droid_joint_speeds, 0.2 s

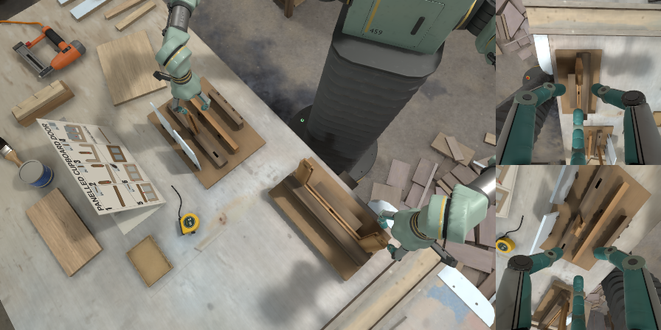R joints 93 79 -95 95 -123 106 12, 422 -523 268, 1 1 -100, -87 50 0, 55, tips 0 -35 147, 31 18 147, -30 18 146. L joints 99 16 -95 53 -119 114 -1, 642 145 346, 0 0 -100, 100 -1 0, 46, tips 0 31 147, 26 -15 146, -27 -16 146. Torso joints 487. Base. Camera 850 -135 1157, -30 -15 -94, -34 94 -4

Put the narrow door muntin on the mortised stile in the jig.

[-0.13, 0.07, -0.01, -0.24, 0.07, -0.17, -0.22, 0.61, 0.000, 0.000, 0.000, 0.000, 0.000, 0.000, 0.000, 0.000, 0.000, 0.00, 0.00, 0.00, -0.01, 0.00, 0.00, -0.01, 0.68, 0.000, 0.000, 0.000, 0.000, 0.000, 0.000, 0.000, 0.000, 0.000, 0.000, 0.000, 0.000, 0.00]
